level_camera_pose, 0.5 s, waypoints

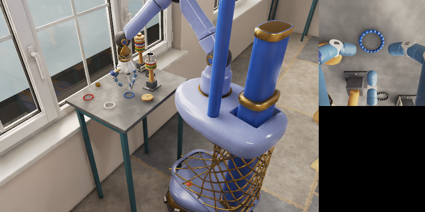R -177 747 1177, 1 100 0, -39 0 92, 56, tips 0 -35 137, 31 18 137, -31 18 137. Base. Camera 1609, -1 60 80, 100 2 0
R456687544501600500461500592056t500500500i500500500m500500500 B500500500

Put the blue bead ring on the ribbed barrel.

R456697544500600500461500592057t500499502i500500501m500501501
